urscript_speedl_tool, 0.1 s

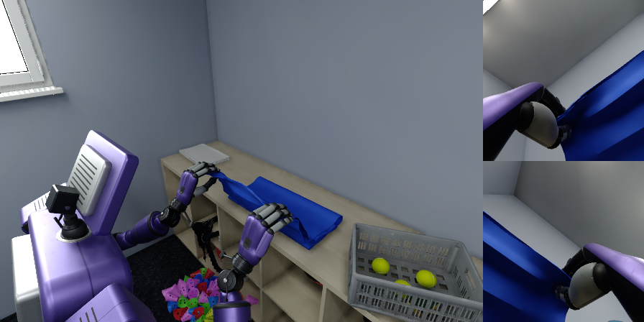R 133 714 952, 78 -2 62, -2 -100 -1, 5, tips 29 71 215, 37 102 219, 7 101 218, -22 98 212, -49 101 191. L -174 715 1331, 77 -3 64, 2 100 3, 5, tips 28 -71 215, 37 -103 218, 7 -102 218, -22 -100 213, -48 -104 191. Camera 1757, -2 43 90, 100 4 0

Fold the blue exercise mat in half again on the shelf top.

speedl(in_tool([0.002, 0.246, 0.044, 0.14, 0.08, -0.01]), a=5) # right
rq_move(255) # right
set_thumb([0.000, 0.000, 0.000]) # right
set_index([0.000, 0.000, 0.000]) # right
set_middle([0.000, 0.000, 0.000]) # right
set_ring([0.000, 0.000, 0.000]) # right
set_little([0.000, 0.000, 0.000]) # right
speedl(in_tool([-0.008, -0.242, 0.047, -0.13, -0.03, -0.05]), a=5) # left
rq_move(255) # left
set_thumb([0.000, 0.000, 0.000]) # left
set_index([0.000, 0.000, 0.000]) # left
set_middle([0.003, 0.010, -0.004]) # left
set_ring([0.000, 0.000, 0.000]) # left
set_little([0.000, 0.000, 0.000]) # left
